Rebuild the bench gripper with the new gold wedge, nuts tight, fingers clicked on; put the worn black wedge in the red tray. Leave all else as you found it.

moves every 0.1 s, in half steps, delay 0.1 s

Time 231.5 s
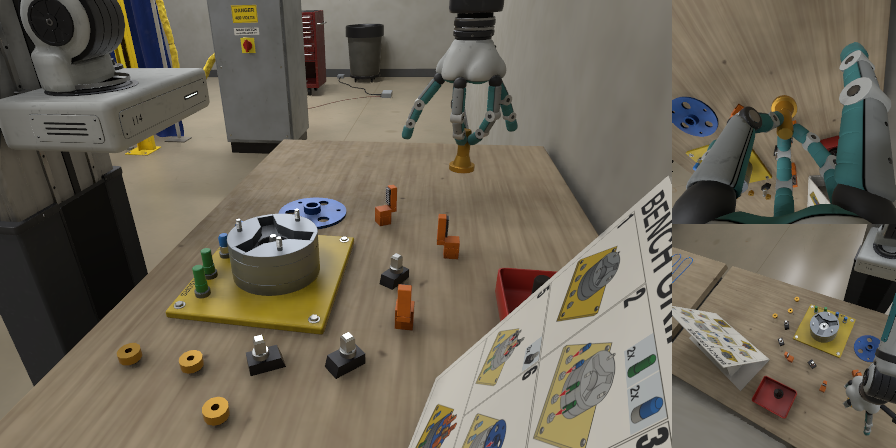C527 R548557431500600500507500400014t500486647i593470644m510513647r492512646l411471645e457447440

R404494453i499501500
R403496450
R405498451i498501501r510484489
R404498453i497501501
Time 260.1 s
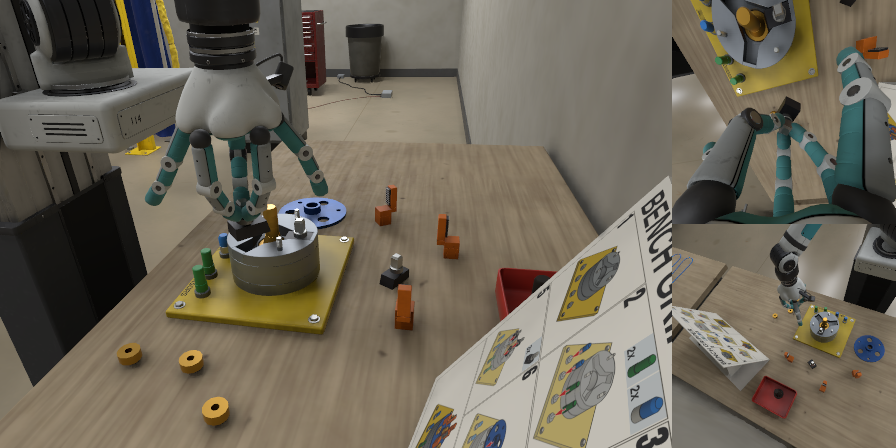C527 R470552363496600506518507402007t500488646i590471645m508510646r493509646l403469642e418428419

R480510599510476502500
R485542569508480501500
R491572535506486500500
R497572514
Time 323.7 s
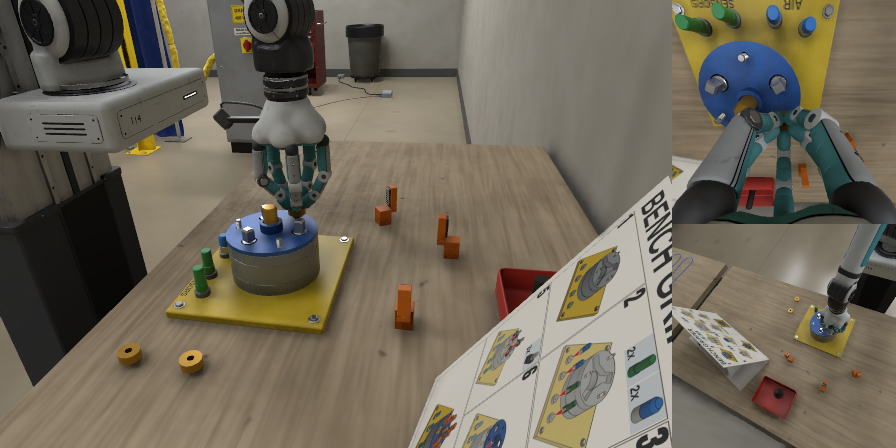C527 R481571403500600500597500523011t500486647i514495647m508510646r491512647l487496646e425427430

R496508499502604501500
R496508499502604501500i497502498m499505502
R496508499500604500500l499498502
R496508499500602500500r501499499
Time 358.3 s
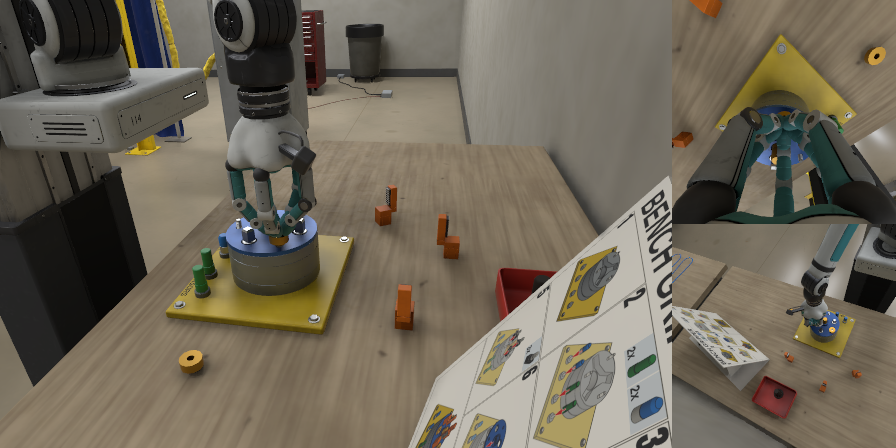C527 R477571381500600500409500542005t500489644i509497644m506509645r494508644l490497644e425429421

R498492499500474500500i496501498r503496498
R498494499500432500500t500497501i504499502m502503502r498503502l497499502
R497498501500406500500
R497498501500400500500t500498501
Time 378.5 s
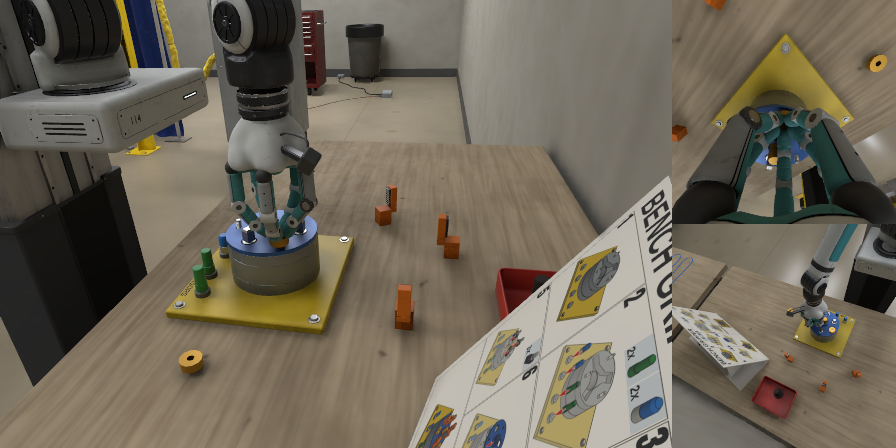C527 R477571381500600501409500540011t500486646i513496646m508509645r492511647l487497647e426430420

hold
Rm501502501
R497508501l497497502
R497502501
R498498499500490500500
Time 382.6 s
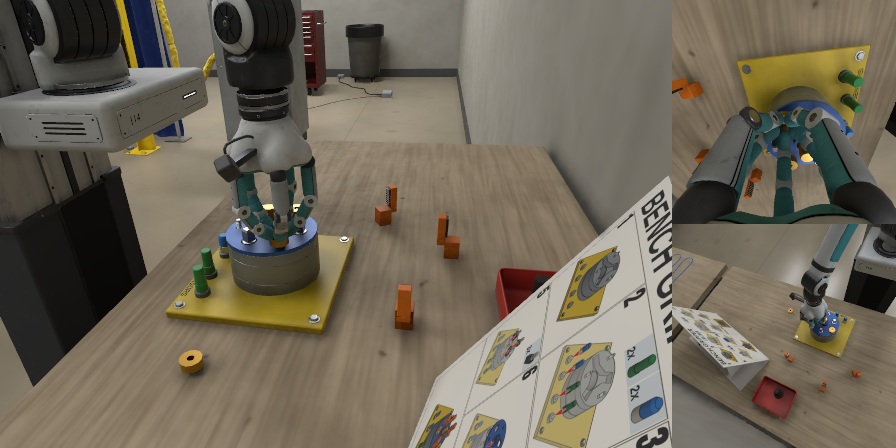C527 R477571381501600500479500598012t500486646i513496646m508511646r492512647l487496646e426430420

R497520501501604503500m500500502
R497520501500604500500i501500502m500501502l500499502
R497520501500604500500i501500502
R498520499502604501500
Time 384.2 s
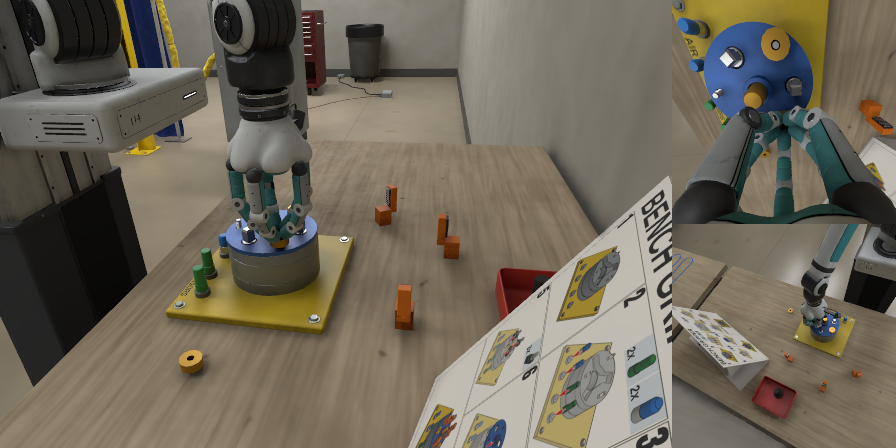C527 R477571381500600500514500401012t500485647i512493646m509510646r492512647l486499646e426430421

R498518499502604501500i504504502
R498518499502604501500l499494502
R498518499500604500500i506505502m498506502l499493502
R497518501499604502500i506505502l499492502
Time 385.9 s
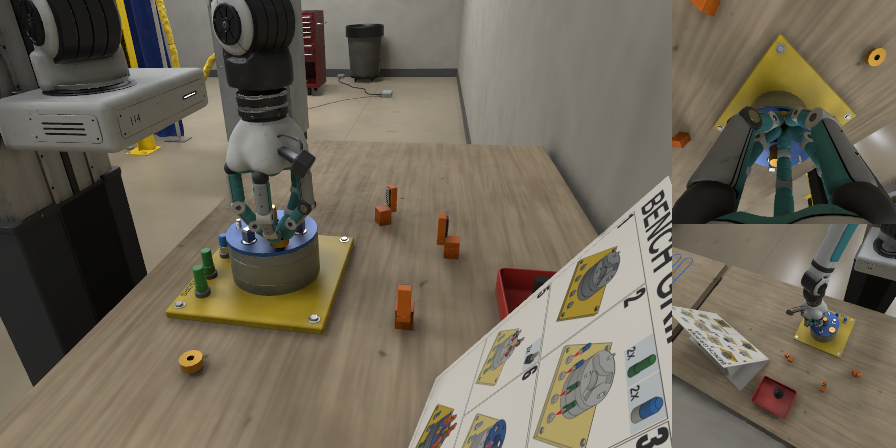C527 R477571381500600500409500541014t500484647i515495646m507512646r491512647l488493646e426430421

R499464502t500492500i508497500m509512501r494508500l482493502
R494450493500486500500m504497498l496505498
R484460481500450500500m501491498r499502500l503508498
R477476470500422500500m500492498l505507498
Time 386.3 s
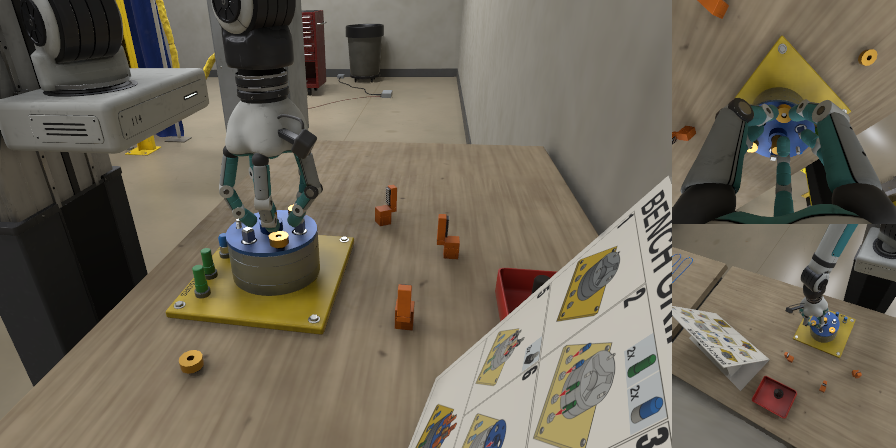C527 R476565381500600500407500537039t500475647i523493646m515529648r485520646l471485649e422427424

R475488465500412500500
R474496462500412500500
R472500462500412500500l501501500
R472500462500412500500m499499500
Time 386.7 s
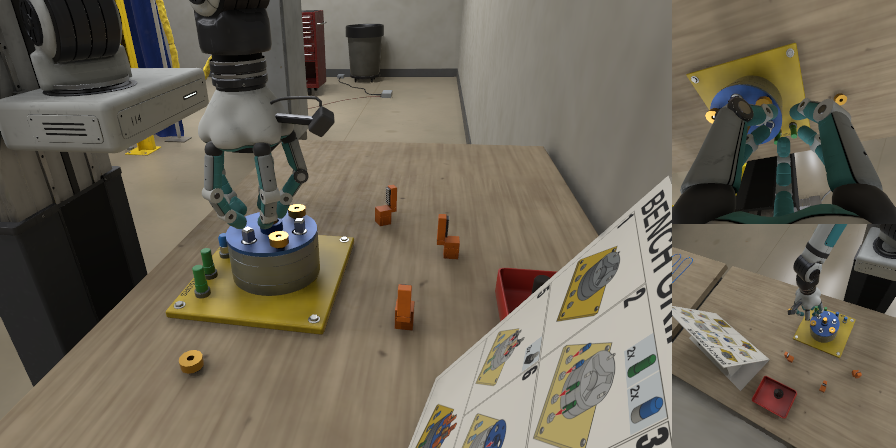C527 R470562372500600500406500466036t500474647i524492646m516521647r485521646l475491647e418427422

R472500462500412500500
R471500463500410500500
R472500462500410500500
R472500462498412499500
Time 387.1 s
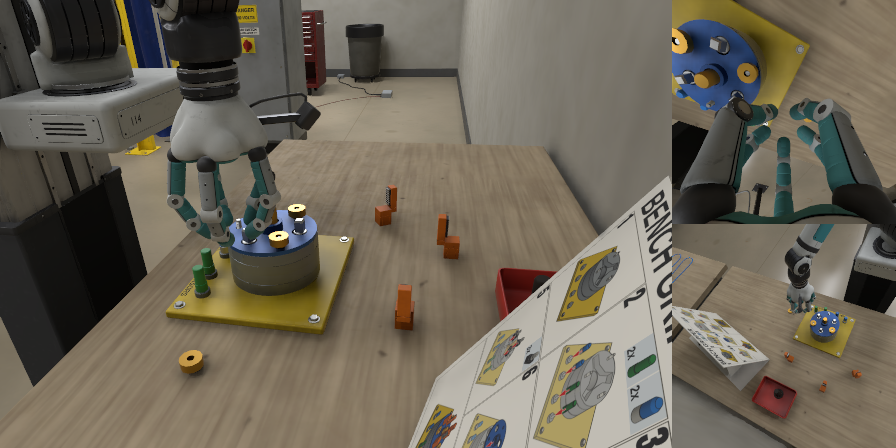C527 R464562364500600501449501414035t500474647i524492646m515520647r485521646l476492647e417428418

R473504464498412499500
R473510464499412502500
R475516465499410502500
R476524467500408500500
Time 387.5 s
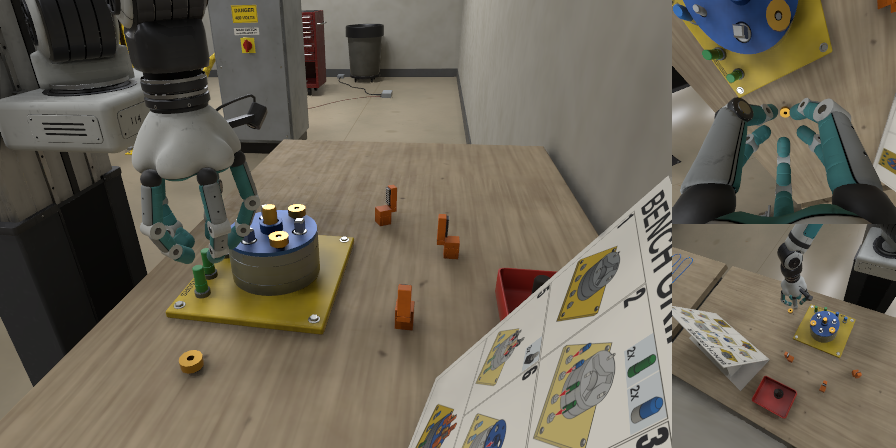C527 R459563356500600500506500400035t500474647i524492646m515520647r485521646l476492647e417429415

R479530471498408499500
R481536476498408499500
R486540482500408500500
R488542487500408500500
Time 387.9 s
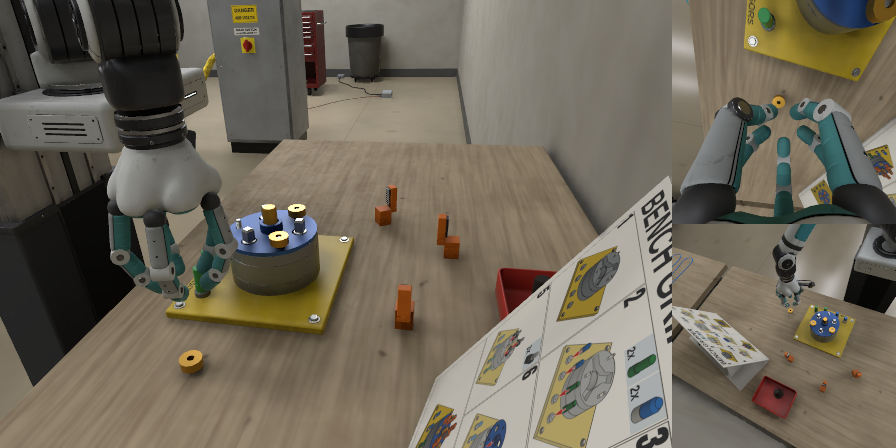C527 R454571349500600500576500435035t500474647i524492646m515520647r485521646l476492647e419433406

R491544490498406499500
R492546493498406499500
R495544496500408500500
R496538499500412500500
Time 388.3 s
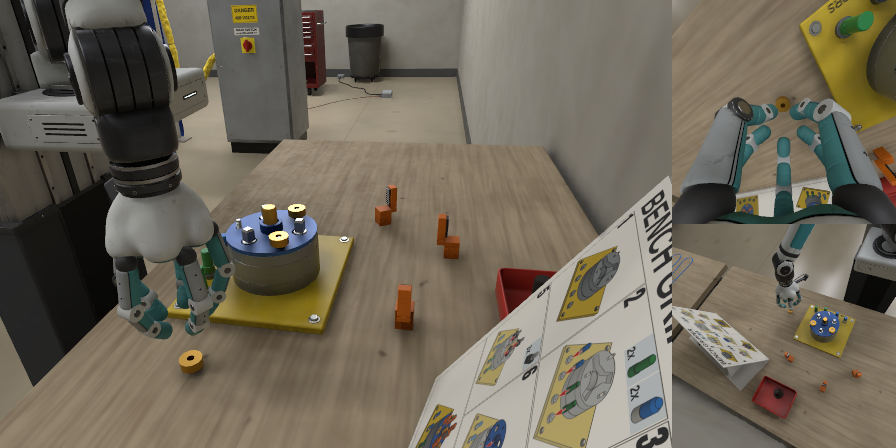C527 R453580347500600500600500492035t500474647i524492646m515520647r485521646l476492647e421437401

R497524501498444499500
R497510501498480499500
R499504502
R499502502
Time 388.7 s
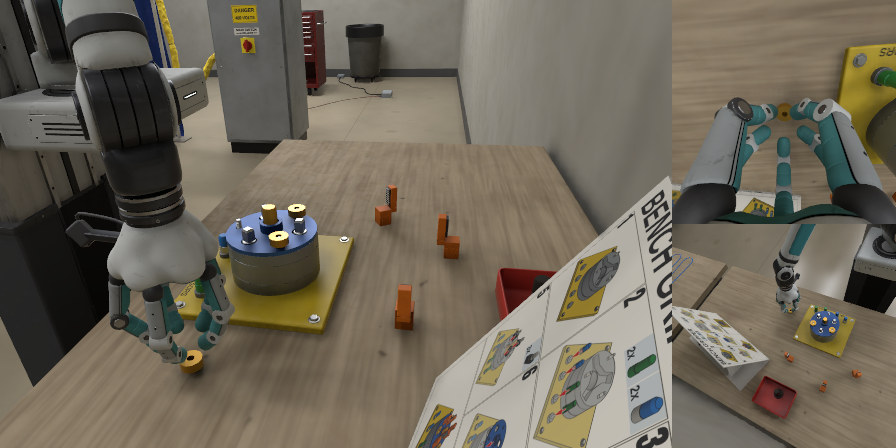C527 R453586346500600500594500535035t500474647i524492646m515520647r485521646l476492647e423440397

hold
hold
hold
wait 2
R497516501
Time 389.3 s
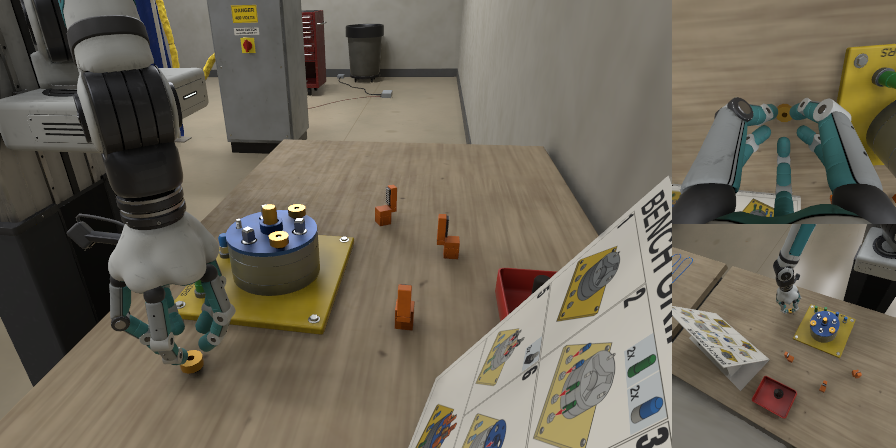C527 R453586346500600500594500534035t500474647i524492646m515520647r485521646l476492647e423440397

R497532503
R499534504
R499526502
R497516501
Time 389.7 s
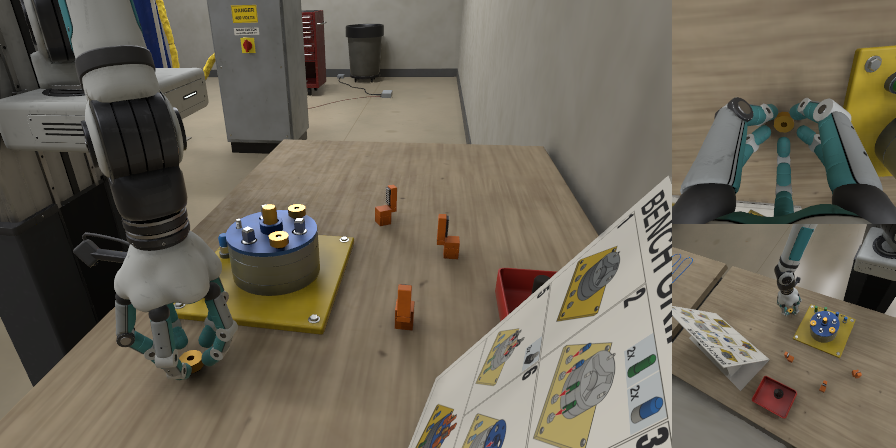C527 R453593347500600500594500534035t500474647i524492646m515520647r485521646l476492647e425443394

R497508501
R500502500
hold
hold
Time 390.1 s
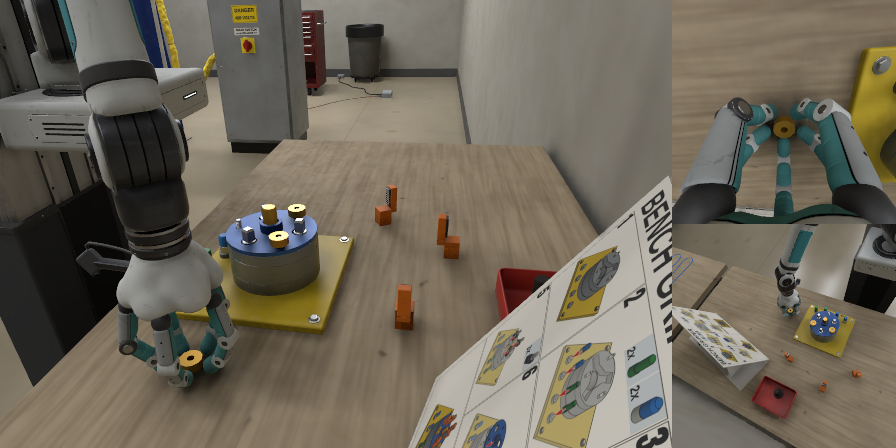C527 R453595347500600500594500534035t500474647i524492646m515520647r485521646l476492647e425445392

hold
Rt500504500i497501500m498497500r502498500l504501500
Rt500506500i496502500m497496500r503497500l505502500
Rt500506500i496502500m497496500r503497500l505502500
Rt500506500i495502500m497496500r503496500l506502500
Rt500506500i495501500m497496500r503496500l506502500
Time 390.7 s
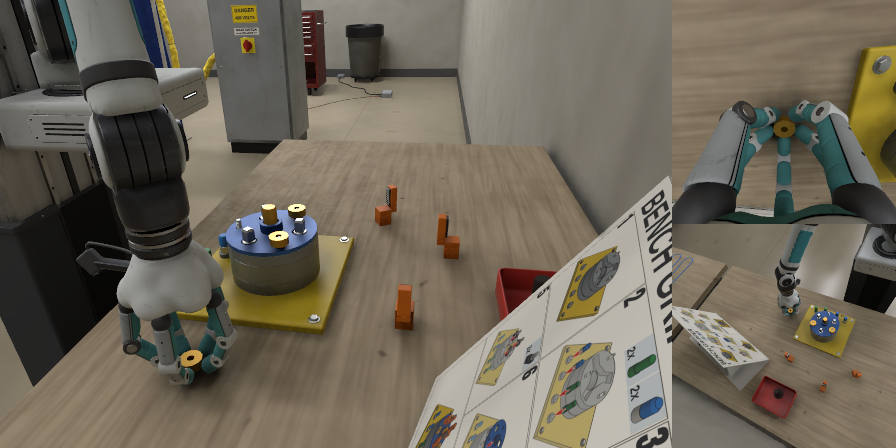C527 R453595347500600500594500534026t500480647i520494647m512517647r487518646l480494647e425445392

Rt500501499i495501500m500499499r503496500l501500499
Ri499500500r503496500
Rt500508496i492502496m494491495r504494496l510503495
Rt500514494i485505491m489485492r508488492l518506491
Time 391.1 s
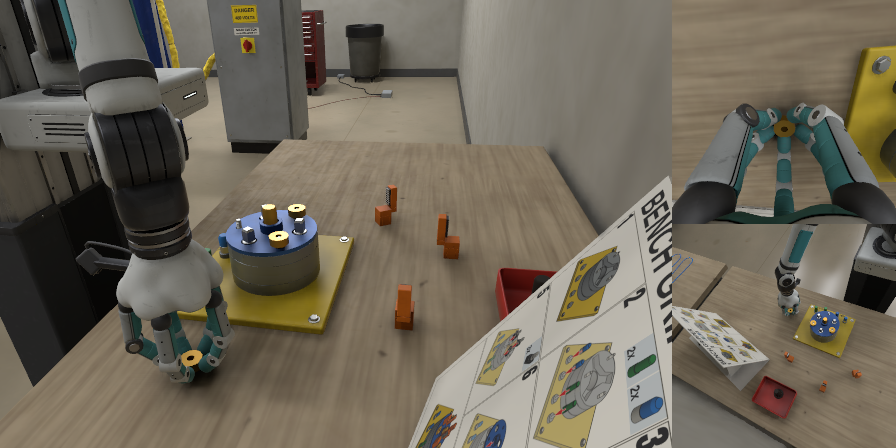C527 R453595347500600500594500534024t500481647i518494648m512517647r489516647l481494647e425445392

R497496501t500518491i478507486m485481487r512483487l523508487
R497490501
R499484502i479505487r512483487
R499476502
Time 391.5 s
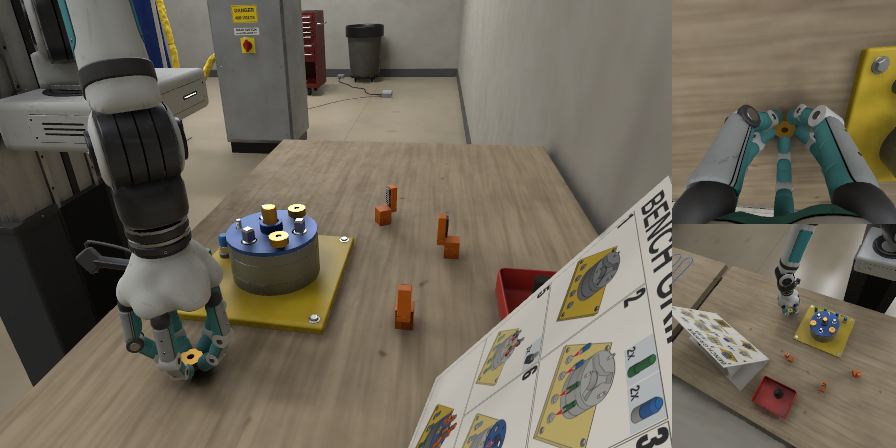C527 R453594347500600500594500534020t500484647i517496646m511515647r489515646l484494647e425444393

R497466501l521508487
R497468501
hold
hold
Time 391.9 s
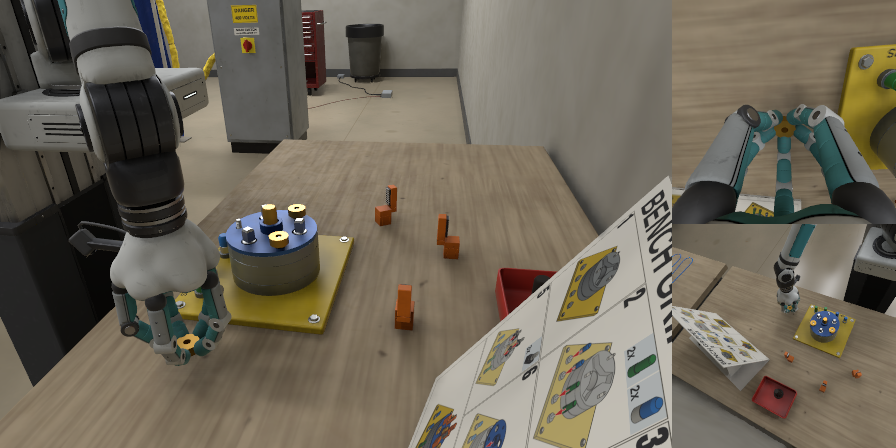C527 R453588347500600500594500534020t500484647i517496646m512515647r489515646l484494647e423441396

hold
hold
R500460506500490500500
R499422513500478500500i479504487r513483487l520509487
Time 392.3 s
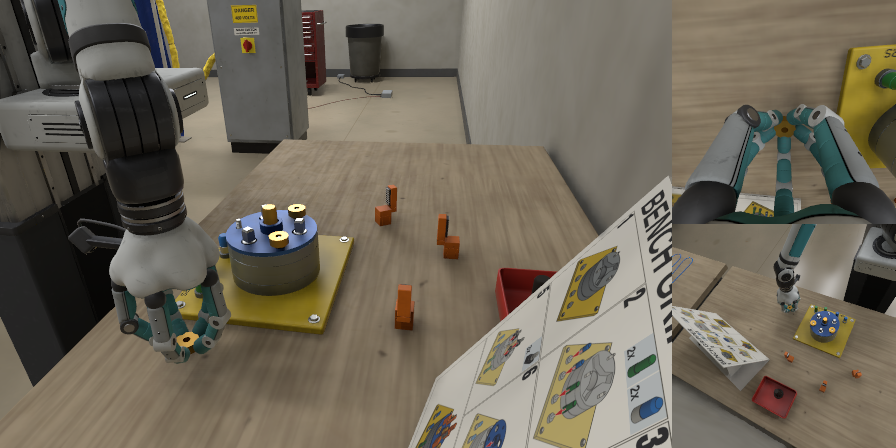C527 R453587347500600500594500535020t500484647i517496646m512515647r489515646l484494647e422439398

R501404526500472500500
R505406543502470501500
R509422566502468501500
R513442584500468500500
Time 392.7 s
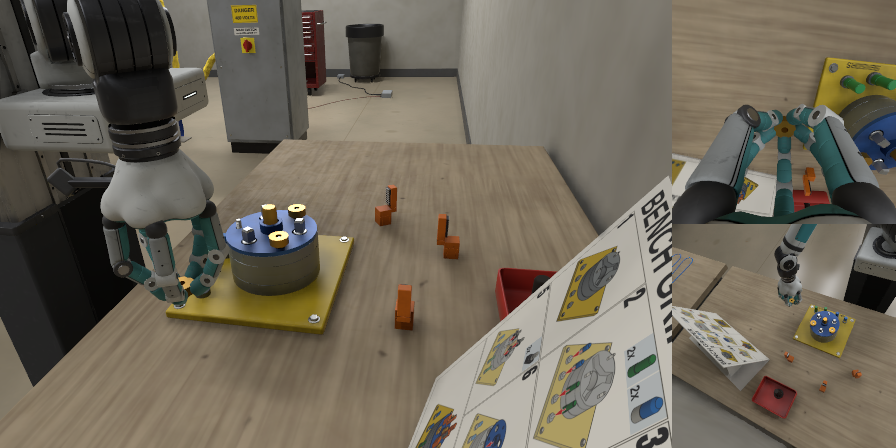C527 R453569352500600500585500552020t500484647i517495646m512515647r490515646l483495647e417431410

R514466597500468500500
R514486604502468501500
R515496606502468501500
R516500604503470499500i479504487m484482486l520509488
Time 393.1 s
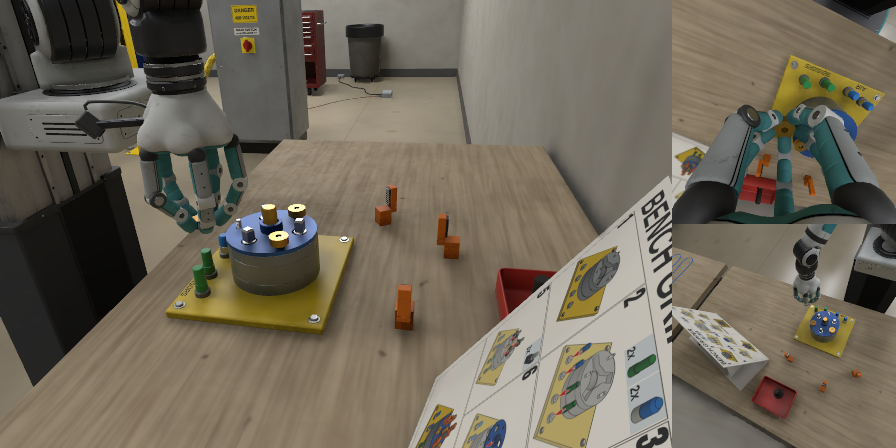C527 R457561376500600500567501574020t500484647i517495646m512515647r490515646l483495647e410423429

R514510597503470499500
R511522583503472499500
R506534547503484499500
R503540514
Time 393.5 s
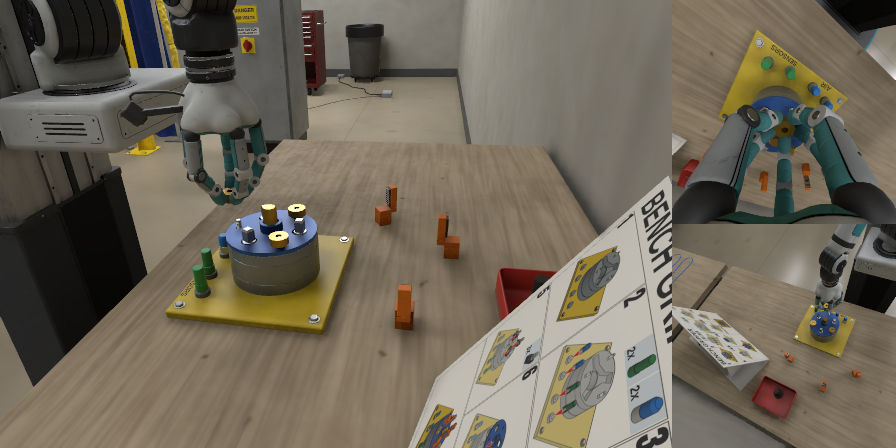C527 R460564396500600500550500586020t500484647i517495646m512515647r490515646l483495647e410422433

R500530500
R499514497
R498504499
hold
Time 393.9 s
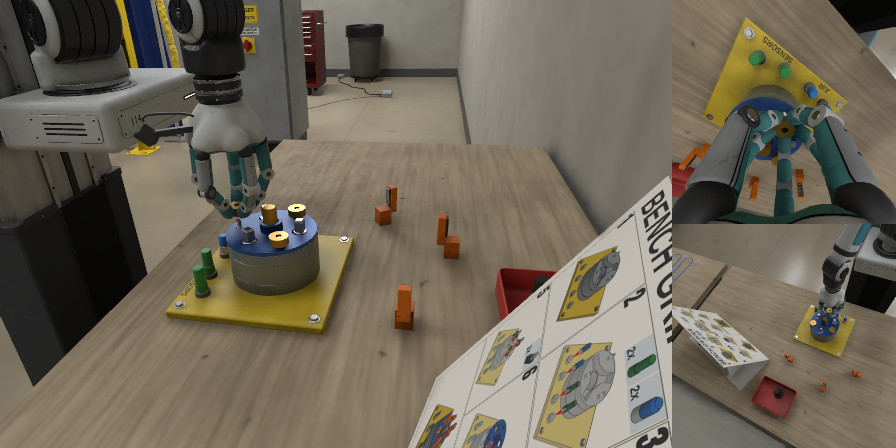C527 R460570396500600501550499587020t500484647i517495646m512515647r490515646l483495647e414423431

hold
hold
Rt500515492m483483486r513482486
hold
hold
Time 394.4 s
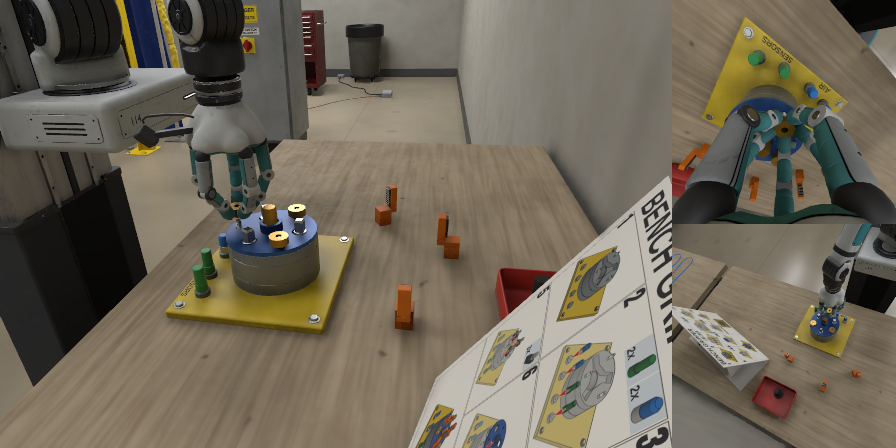C527 R460570396500600501550499587020t500484647i517495646m512515647r489515646l483494647e414423431

hold
hold
R498500499
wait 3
R499504497
R499510497
R498512499
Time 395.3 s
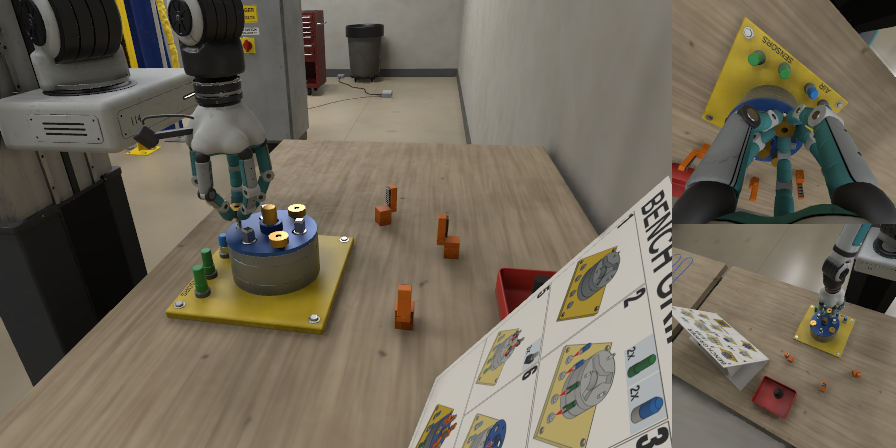C527 R460570396500600501550499587020t500484647i517495646m511515647r489515646l483494647e414424430

R498510499
R498510499i479503488l520510488
R498508499
hold
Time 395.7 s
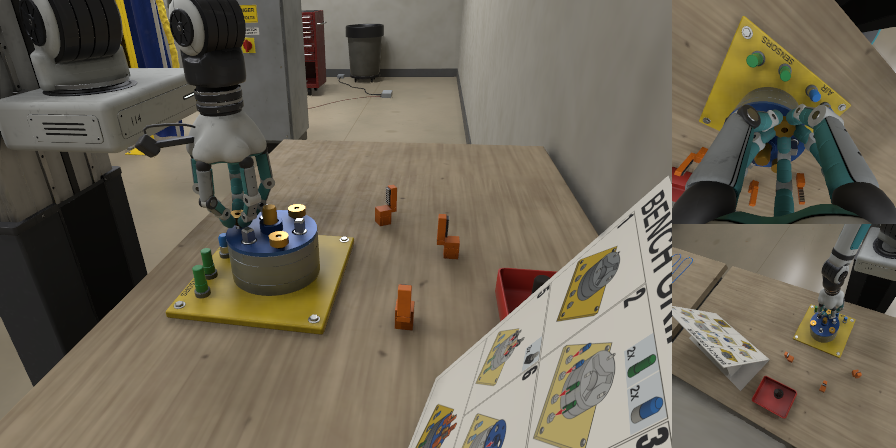C527 R460573396500600501550499587020t500484647i517495646m511515647r489515646l483494647e416425428

hold
Rt500508496i489502494m491491494r507490494l510505494
Rt500501500i499500500m500499500r500499500l501500500
Rt500499500i501500500m500501500r500501500l499500500
R500504500m500501500
Rt500499499i500500499r500500499l499500499
Ri501499499m500501499r499501499
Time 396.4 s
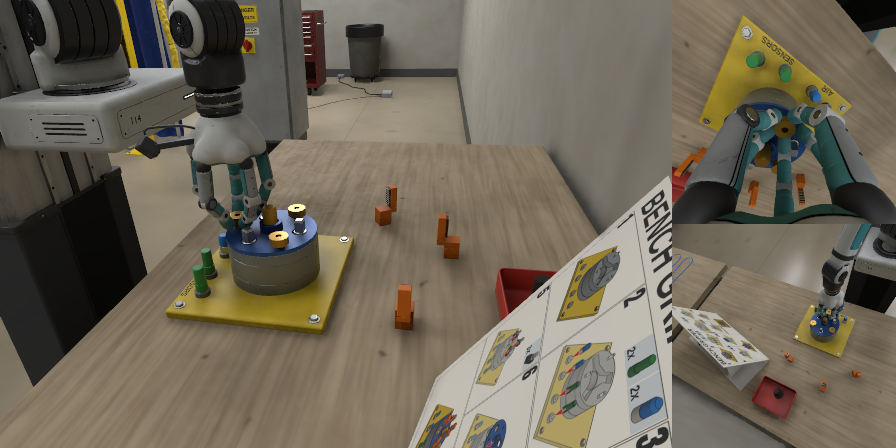C527 R460573396500600501550499587024t500482647i519495647m513517647r489517647l482494647e417425428

Rt500495500i504498500m502504500r497504500l495499500
Rt500491500i507497500m504506499r495507500l492498500
Rt500493500r496504501l494498500
Rt500497500i502499501m501501500r498501501l497499500
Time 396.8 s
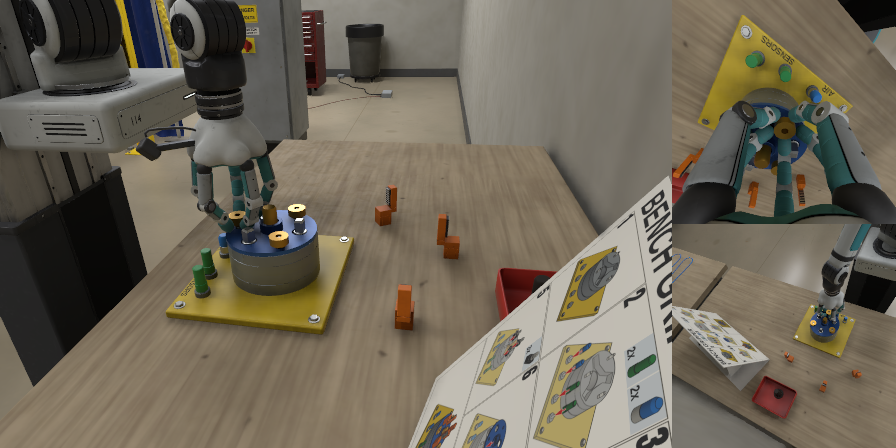C527 R460574396500600501550499587035t500475647i523493646m515521647r485521646l477492647e417425428

Rr500499500
Rt500501500i499500500l501500500
Rm499499500
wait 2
R497486501498500499500
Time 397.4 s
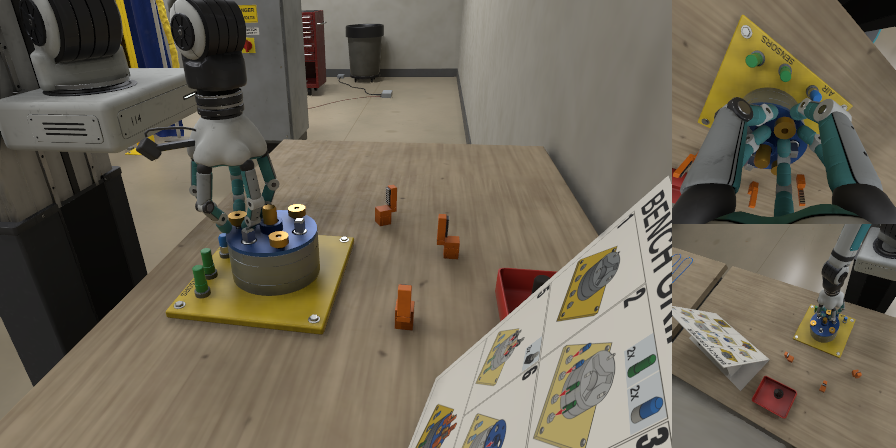C527 R460574396500600501550499587035t500474647i524492647m515521647r485521646l476492647e417425428

R497476501
R497474501
R498476499
R498484499
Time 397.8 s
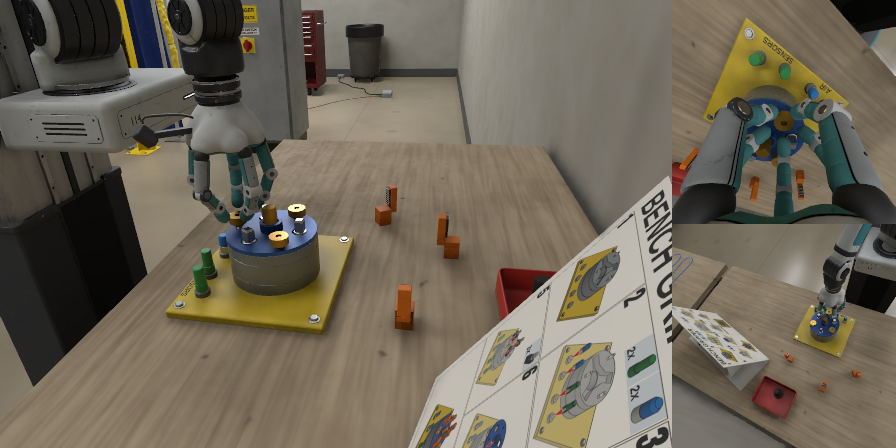C527 R460569396500600500550500587035t500474647i524492647m515521647r485521646l476492647e413423431

hold
hold
hold
R498500499500456500500t500504500i497501500m498497500r502498500l504501500
R498500499500414500500t500507500i493502500m496494500r504495500l507503500
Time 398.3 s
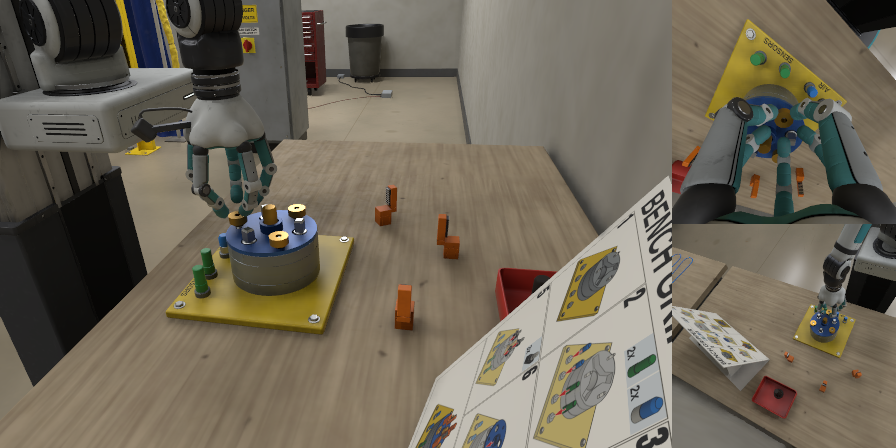C527 R460568396500600500546500589035t500475647i524492647m515521647r485521646l476492647e412423432

R500498500500402500500t500510500i490503500m494492500r506492500l510503500
R500498500500400500500t500506500i495501500m496495500r506492500l506502500
R498500499500398500500t500505500i495502500m496495500r503496500l505502500
R498500499500400500500t500502499i497501499m498497499r501498499l503501499
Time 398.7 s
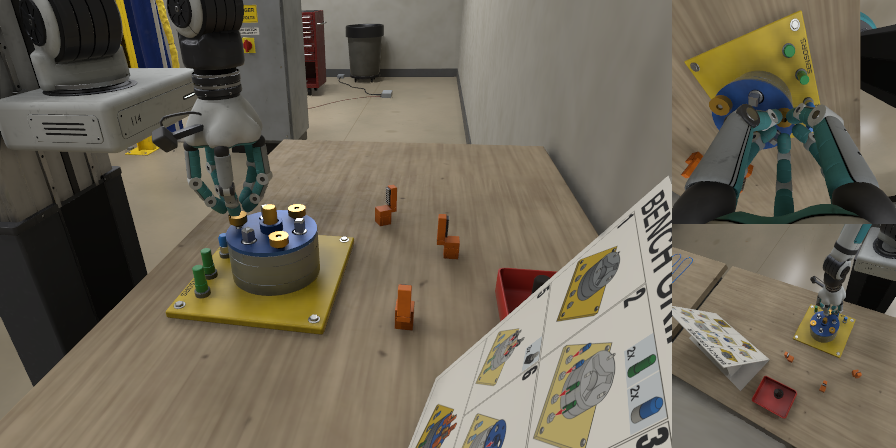C527 R460568396500600500471500596017t500484647i517495647m510514647r490514647l484495647e412423432

R498498499500430500500t500501500i499500500m499499500r500499500l501501500
R498498499500472500500i499500500m500499500r501499500l501500500
Rt500501500i499500500m500499500
Rt500501500r501499500
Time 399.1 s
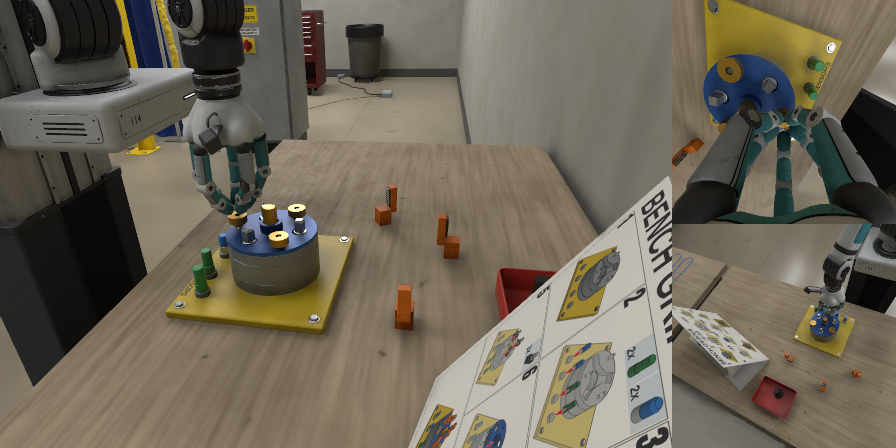C527 R460568396500600500435500576014t500485647i515495647m509512647r491512647l486495647e412423432

hold
R498504499
R498510499
R498512499
R500514500
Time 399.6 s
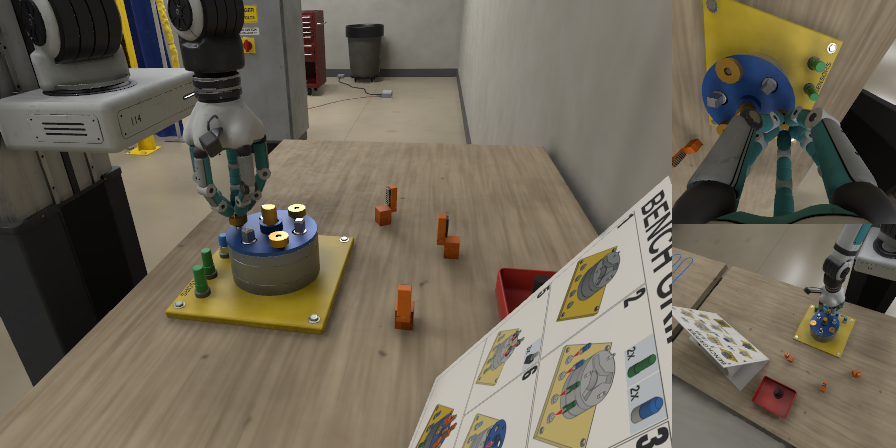C527 R460569396500600500435500576012t500486647i514495647m509511647r492512647l486495647e414423431

R500510500500530500500
R497508501500574500500m499500499
R496508499500596500500
R496508499500602500500i499501500m498500499r498500501l498500501
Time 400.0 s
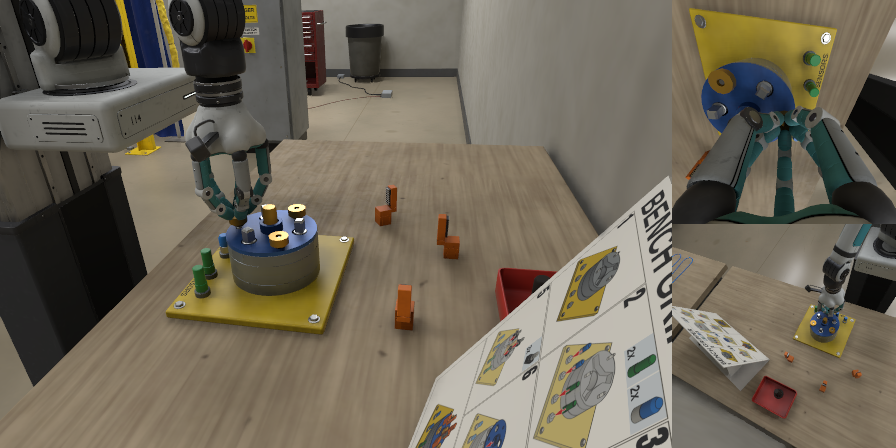C527 R460570396500600500458500591012t500486647i514495647m509511647r493511646l488496646e414423430

R496508499499602502500
R496508499499602502500
R498508499501602503500r497500501
R498508499502602501500m498499499l498499501
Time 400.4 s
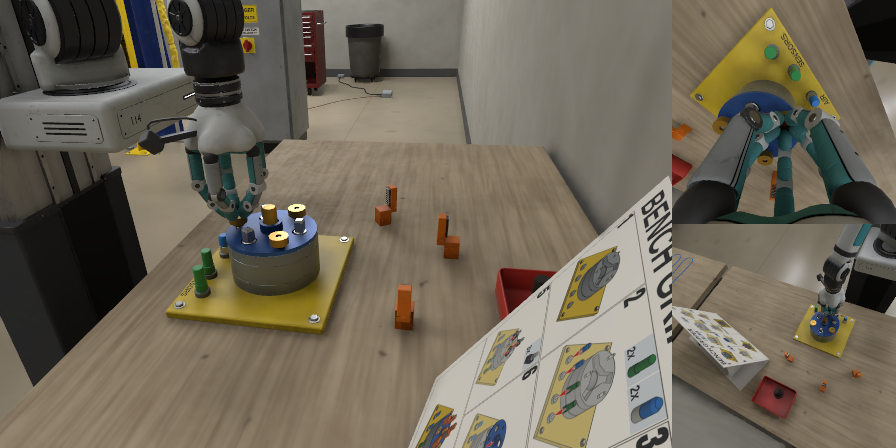C527 R460570396501600500542500591012t500486647i514495647m509512647r493511646l488496646e414424430

R498508499500602500500m499499500r497500502l497499502
R498508499499604502500r496500502
R498508499501604503500i498501499
R496508499502602501500
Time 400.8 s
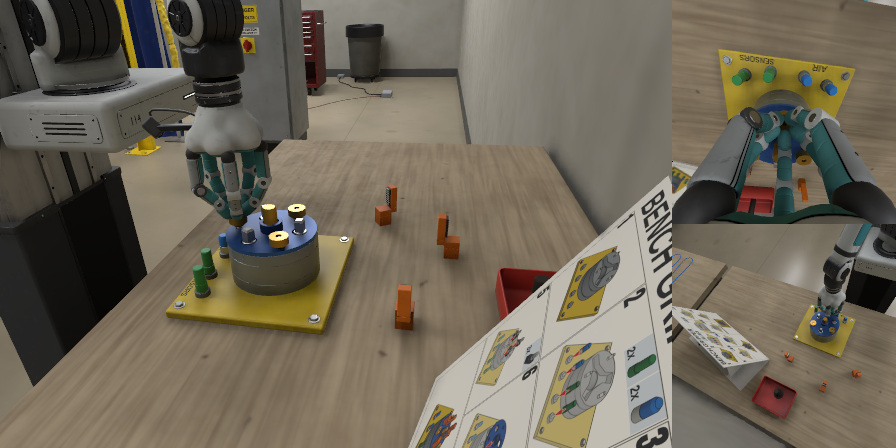C527 R460570396500600500594500534011t500486647i514495647m508512647r493511646l488495646e414424430

R496508499500602500500l496500502
R498508499502602501500i498501498m500499499r495501502
R498508499502602501500
R496508499502602501500i498502498r495501502l496500502
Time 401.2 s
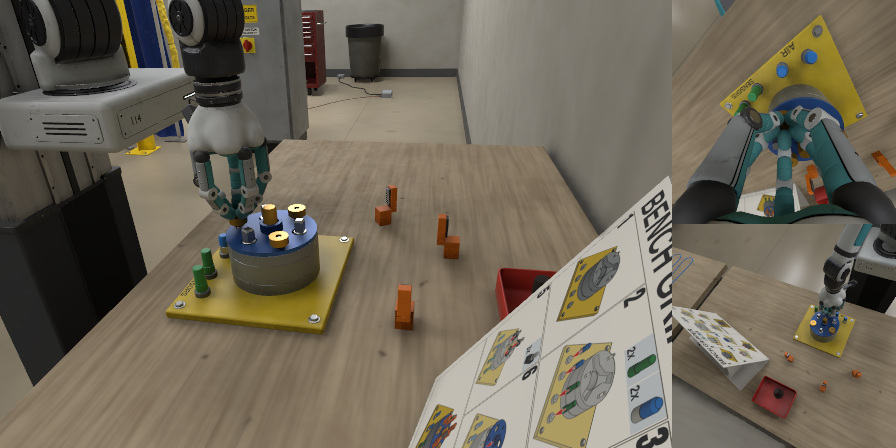C527 R460570396500600500591500459011t500486647i514495647m508511647r493511646l488495646e414424430

R498508499502602501500r494501503
R498508499502602501500i497502499l495500503
R496508499500602500500r494502503
R496510500500604500500i497502499
